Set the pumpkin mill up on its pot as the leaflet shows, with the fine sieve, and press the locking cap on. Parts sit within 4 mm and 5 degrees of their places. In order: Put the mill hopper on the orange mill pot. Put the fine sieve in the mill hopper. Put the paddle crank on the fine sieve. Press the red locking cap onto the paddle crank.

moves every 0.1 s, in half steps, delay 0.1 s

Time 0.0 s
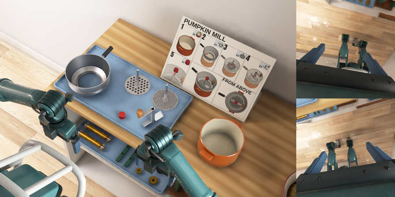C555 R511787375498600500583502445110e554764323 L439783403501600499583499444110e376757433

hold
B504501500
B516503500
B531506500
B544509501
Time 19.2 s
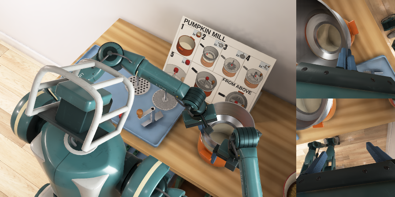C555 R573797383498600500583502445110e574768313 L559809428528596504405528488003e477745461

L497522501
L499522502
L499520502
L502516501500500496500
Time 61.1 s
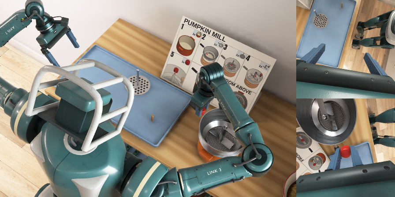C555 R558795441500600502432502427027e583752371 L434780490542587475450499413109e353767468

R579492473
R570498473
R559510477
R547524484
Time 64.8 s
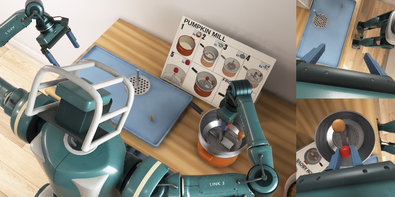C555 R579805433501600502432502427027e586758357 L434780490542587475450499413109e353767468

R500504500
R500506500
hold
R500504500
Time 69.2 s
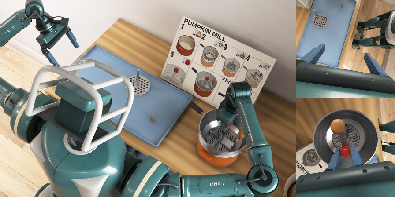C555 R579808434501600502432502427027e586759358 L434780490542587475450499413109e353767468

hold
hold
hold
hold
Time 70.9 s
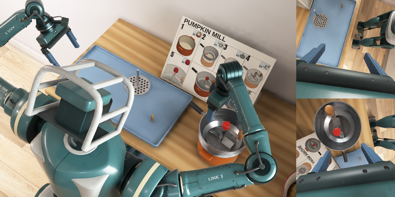C555 R566786437501600502432502427088e583749365 L434780490542587475450499413109e353767468

R430482522
R431482521500500500507
R437484517
R450488515500500500505
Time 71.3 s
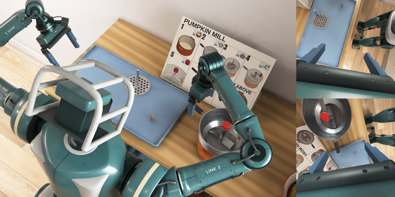C555 R551783442501600502432502427104e581745374 L434780490542587475450499413109e353767468

R460490513
R470492509
R483496507
R492498503
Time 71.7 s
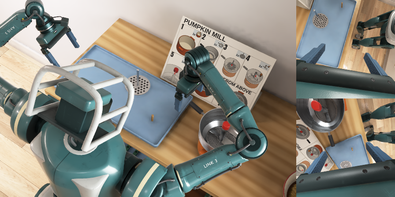C555 R542780445501600502432502427109e578743380 L434780490542587475450499413109e353767468

hold
R500500500
hold
hold
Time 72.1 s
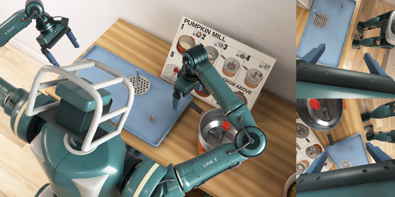C555 R540780445501600502432502427109e578743381 L434780490542587475450499413109e353767468

hold
hold
hold
hold
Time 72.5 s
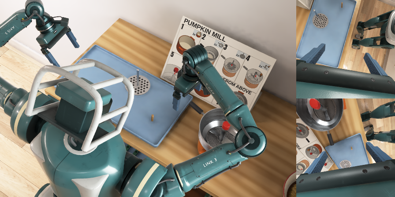C555 R540780445501600502432502427109e578743381 L434780490542587475450499413109e353767468

hold
hold
hold
hold
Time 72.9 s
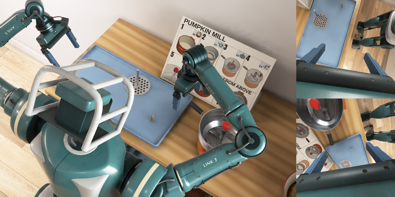C555 R540780445501600502432502427109e578743381 L434780490542587475450499413109e353767468

done
